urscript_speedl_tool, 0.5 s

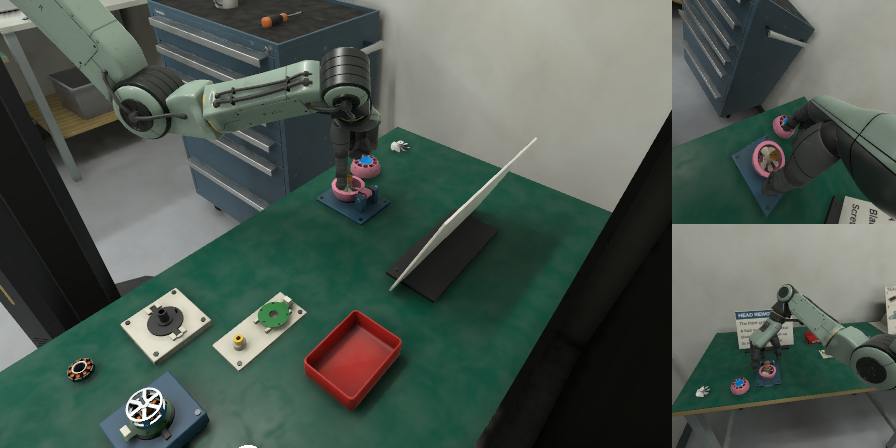R 30 481 733, 0 100 0, 26 0 96, 62, tips 19 1 150, 25 114 152, 7 51 109, -13 49 80. Base. Camera 569, 0 66 75, 100 -1 0

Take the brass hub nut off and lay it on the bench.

speedl(in_tool([0.000, 0.000, 0.000, 0.00, 0.00, 0.00]), a=5)
rq_move(72)
set_thumb([0.001, -0.005, -0.001])
set_index([-0.007, 0.007, -0.003])
set_middle([0.001, 0.001, -0.012])
set_ring([0.000, 0.000, 0.000])
set_base([0.000, 0.000, 0.000])
